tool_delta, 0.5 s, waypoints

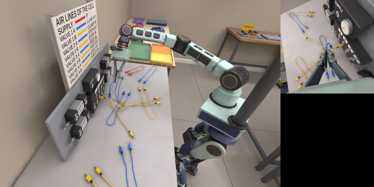R -101 504 747, -14 85 -51, -96 0 27, 3. Base. Camera 692, 5 62 78, 100 -8 0

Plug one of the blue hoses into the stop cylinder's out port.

R535483522501500500497 B500500500
